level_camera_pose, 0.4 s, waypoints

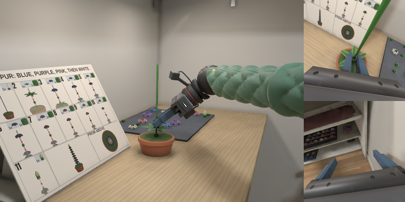R 702 517 1229, -74 54 40, 47 0 88, 110. L 19 226 869, -76 64 8, 10 0 99, 16. Base. Camera 1082, 0 18 98, 100 -1 0
R676629557426554540547500588110 L505557467424564508510500599016 B500500500

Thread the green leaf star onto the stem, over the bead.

L505561467424564507509500600031
